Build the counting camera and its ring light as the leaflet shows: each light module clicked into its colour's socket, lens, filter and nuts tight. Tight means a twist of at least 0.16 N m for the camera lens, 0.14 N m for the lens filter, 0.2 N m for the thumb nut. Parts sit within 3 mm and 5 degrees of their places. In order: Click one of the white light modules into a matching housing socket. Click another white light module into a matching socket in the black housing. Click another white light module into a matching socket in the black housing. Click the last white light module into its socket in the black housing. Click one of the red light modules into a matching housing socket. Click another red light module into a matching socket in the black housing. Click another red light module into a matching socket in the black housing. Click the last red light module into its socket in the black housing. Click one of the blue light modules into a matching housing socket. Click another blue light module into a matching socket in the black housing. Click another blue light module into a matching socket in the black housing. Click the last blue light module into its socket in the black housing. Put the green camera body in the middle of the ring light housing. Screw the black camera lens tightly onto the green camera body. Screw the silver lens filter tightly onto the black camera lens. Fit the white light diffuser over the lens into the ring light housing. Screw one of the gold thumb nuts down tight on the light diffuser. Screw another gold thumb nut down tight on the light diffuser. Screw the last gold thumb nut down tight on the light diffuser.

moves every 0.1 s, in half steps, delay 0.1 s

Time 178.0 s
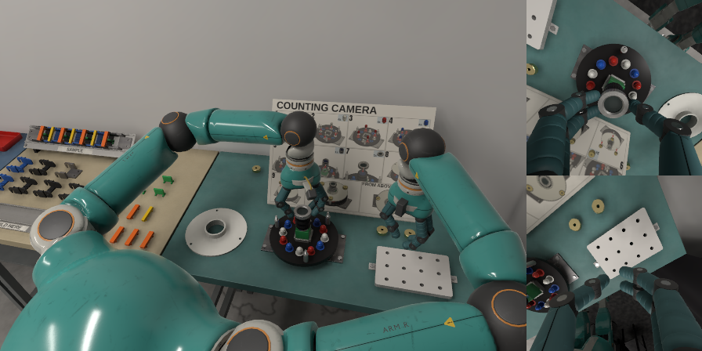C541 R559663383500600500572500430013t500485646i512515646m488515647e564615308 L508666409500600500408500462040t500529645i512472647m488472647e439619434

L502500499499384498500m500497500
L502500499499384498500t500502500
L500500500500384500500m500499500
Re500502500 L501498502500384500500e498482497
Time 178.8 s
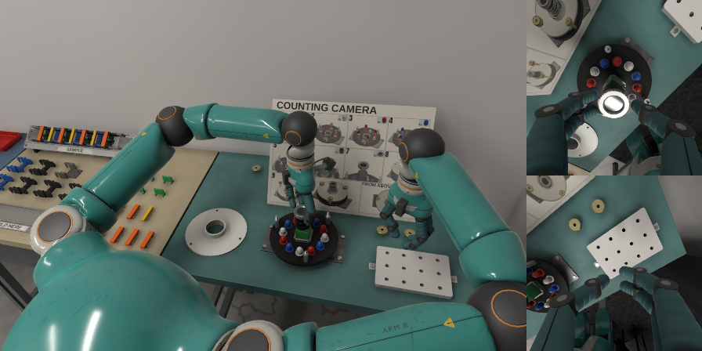C541 R559663383500600500572500430013t500485646i512515646m488515647e564615308 L508666409500600500550500414047t500532645i512468647m488469647e438615433

L501500502502384499500
L501500502502384499500
L500500500499384498500e495478496
L500498500499384498500
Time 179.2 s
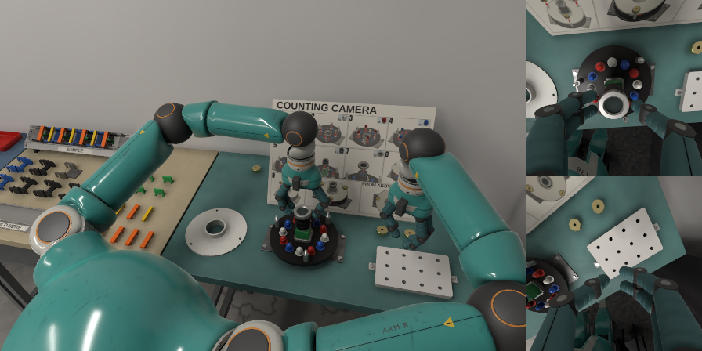C541 R559663383500600500572500430013t500485646i512515646m488515647e564615308 L508667409500600500598500482047t500532645i512468647m488469647e438611433

L498498501500384500500
L499500503500384500500
L499500503500384500500
L500500500500384500500
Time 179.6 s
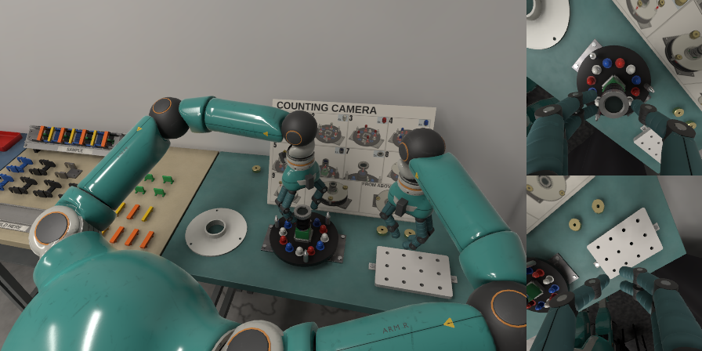C541 R559663383500600500572500430013t500485646i512515646m488515647e564615308 L508666409500600500578500562047t500532645i512468647m488469647e437608432

L500500500499384498500
L500500500499384498500
L498500501500392500500
L500500500500432500500
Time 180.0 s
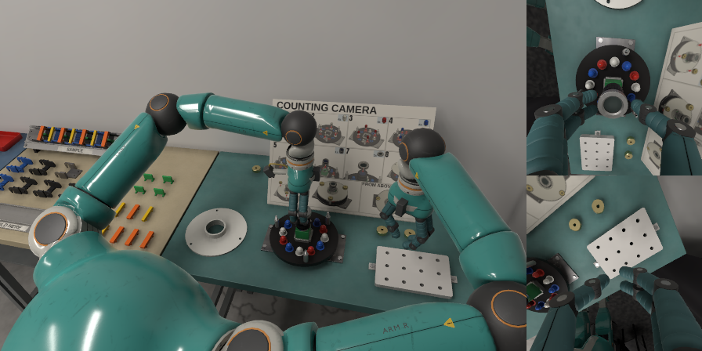C541 R559663383500600500572500430013t500485646i512515646m488515647e564615308 L508666409500600500505500600047t500532645i512468647m488469647e436604431

L500500500500474500500
hold
hold
L500500500500502500500t500496500i500504500m500504500
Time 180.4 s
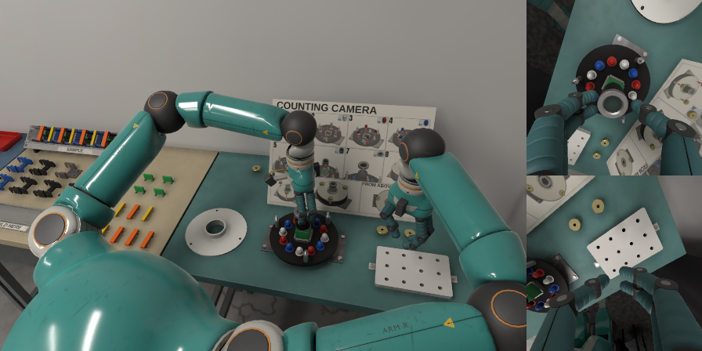C541 R559663383500600500572500430013t500485646i512515646m488515647e564615308 L508666409500600500484500599047t500532645i512468647m488469647e436604430

Lt500495500i500505500m500505500
L500500500500502500500t500495500i500505500m500505500
L500500500500506500500t500495500i500505500m500505500
L500500500500524500500t500495500i500505500m500505500
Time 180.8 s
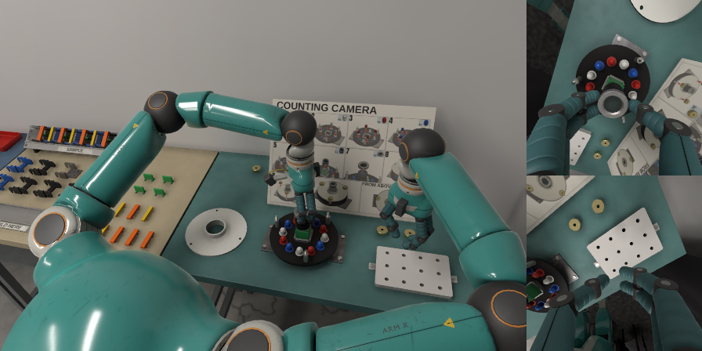C541 R559663383500600500572500430013t500485646i512515646m488515647e564615308 L508666409500600500486500599037t500527645i512473647m488474647e436604430

L500500500500548500500t500499500i500501500m500501500
L500500500500578500500t500496499i500504499m500503499
L500502500500602500500t500491497i500507498m500506498
L502502499501614502500t500489497i500509498m500508498e504512502
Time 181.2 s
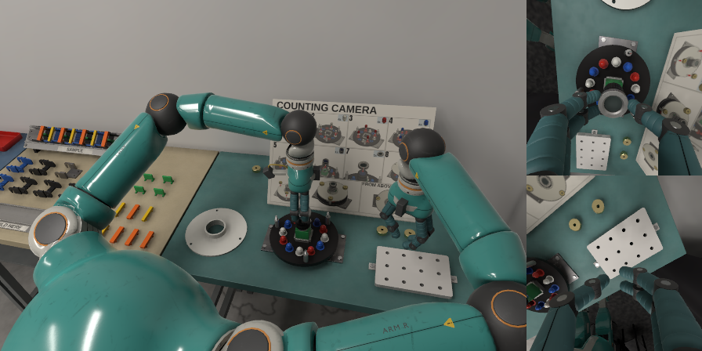C541 R559663383500600500572500430013t500485646i512515646m488515647e564615308 L508666409501600500538500592034t500526645i512474647m488475647e437607432

L502502499501616502500i500508498
L500500500500616500500t500489497i500509498m500509498
L500500500500616500500
L500500500500616500500
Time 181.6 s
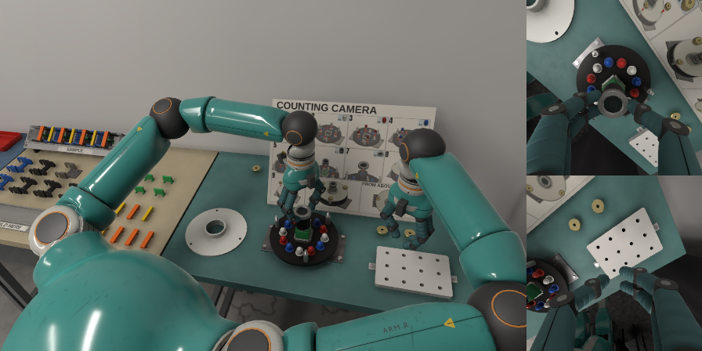C541 R559663383500600500572500430013t500485646i512515646m488515647e564615308 L508666409500600500595500531033t500525645i512475647m488475646e437610433

L499500498500616500500
L499502498501616502500
L499502498501616502500
L500500500500616500500
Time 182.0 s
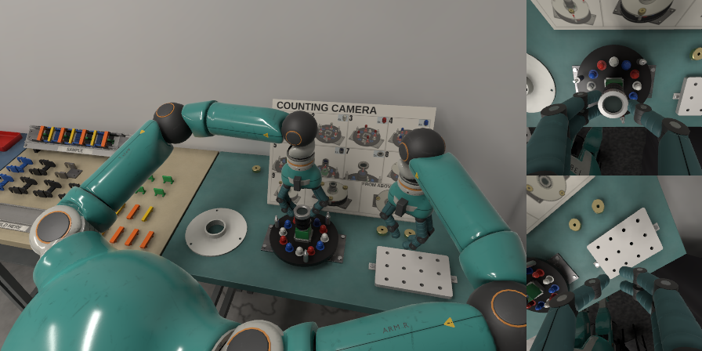C541 R559663383500600500572500430013t500485646i512515646m488515647e564615308 L508666409500600500586500449033t500525645i512475647m488475646e438614433

L498502501500616500500e499506503
L498502501500616500500
L498500501501616502500
L498502501501616502500
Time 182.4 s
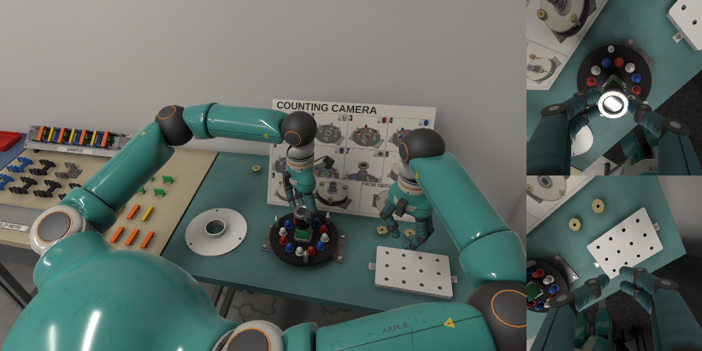C541 R559663383500600500572500430013t500485646i512515646m488515647e564615308 L508666409500600500518500402033t500525645i512475647m488475646e438616434

L498502501500616500500
L498502501500618500500
L498502501500616500500
L500502500500616500500
